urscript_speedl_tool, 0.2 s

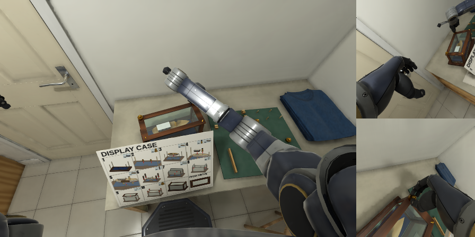R 75 593 498, 0 100 0, 78 0 62, 9, tips 14 35 123, 24 58 124, 5 60 123, -9 40 58, -22 40 52. L -457 317 209, 8 98 19, -36 21 -91, 66, tips 15 -6 125, 21 -87 125, 4 -87 125, -12 -88 122, -27 -89 109. Base. Head -9 56. Camera 1576, 0 84 55, 100 0 0

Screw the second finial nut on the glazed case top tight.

speedl(in_tool([-0.003, -0.003, -0.001, 0.01, 0.01, -0.01]), a=5) # right
rq_move(212) # right
set_thumb([0.000, -0.008, 0.000]) # right
set_index([0.000, 0.014, -0.001]) # right
set_middle([0.000, 0.013, 0.002]) # right
set_ring([0.000, 0.000, 0.000]) # right
set_little([0.000, 0.000, 0.000]) # right
speedl(in_tool([0.001, 0.004, -0.002, 0.00, 0.00, 0.00]), a=5) # left
rq_move(80) # left
set_thumb([0.000, 0.000, 0.000]) # left
set_index([0.000, 0.000, 0.000]) # left
set_middle([0.000, 0.000, 0.000]) # left
set_ring([0.000, 0.000, 0.000]) # left
set_little([0.000, 0.000, 0.000]) # left
set_base([0.000, 0.000, 0.00])
set_head([0.00, 0.00])
